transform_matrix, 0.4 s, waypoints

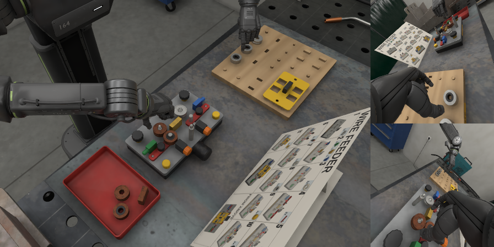R 514 -56 124, 0 0 -100, -4 100 0, 31, tips 12 10 104, 13 69 105, 5 37 62, -8 34 55, -18 33 50. L 462 359 99, 0 -1 -100, -73 68 -1, 30, tips 12 -10 104, 12 -69 105, 5 -37 62, -9 -34 55, -18 -33 50. Base. Camera 905 -339 778, -41 40 -82, 70 71 0
right matrix: -0.999 -0.043 0.003 0.514 -0.043 0.999 -0.002 -0.056 -0.003 -0.002 -1.000 0.124; gripper: 0.031; thumb: 0.012 0.010 0.104; index: 0.013 0.069 0.105; middle: 0.005 0.037 0.062; ring: -0.008 0.034 0.055; little: -0.018 0.033 0.050
left matrix: -0.683 -0.731 0.005 0.462 -0.731 0.683 -0.009 0.359 0.003 -0.009 -1.000 0.099; gripper: 0.030; thumb: 0.012 -0.010 0.104; index: 0.012 -0.069 0.105; middle: 0.005 -0.037 0.062; ring: -0.009 -0.034 0.055; little: -0.018 -0.033 0.050
base: 0.000 0.000 0.000

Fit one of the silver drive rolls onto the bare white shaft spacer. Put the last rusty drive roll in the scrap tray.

right matrix: -0.997 -0.076 -0.004 0.512 -0.076 0.997 -0.001 -0.051 0.005 -0.001 -1.000 0.115; thumb: 0.013 0.010 0.104; index: 0.013 0.068 0.105
left matrix: -0.487 -0.873 -0.002 0.449 -0.873 0.487 0.000 0.460 0.001 0.002 -1.000 0.092; little: -0.018 -0.033 0.049
